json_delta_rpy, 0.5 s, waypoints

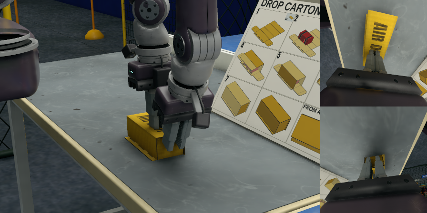R 378 -145 43, 2 42 -91, -100 5 0, 14. L 381 -72 60, 0 -4 -100, 100 -5 0, 5. Base. Camera -74 -965 416, 44 84 -31, 88 -47 -3

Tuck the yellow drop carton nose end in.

{"right": {"position": {"x": 1.4, "y": 5.6, "z": -0.1}, "rotation": {"roll": 0.2, "pitch": 0.0, "yaw": 0.0}}, "left": {"position": {"x": -0.1, "y": -0.3, "z": -3.1}, "rotation": {"roll": -0.2, "pitch": 0.0, "yaw": 0.0}, "grip": 0.08}}
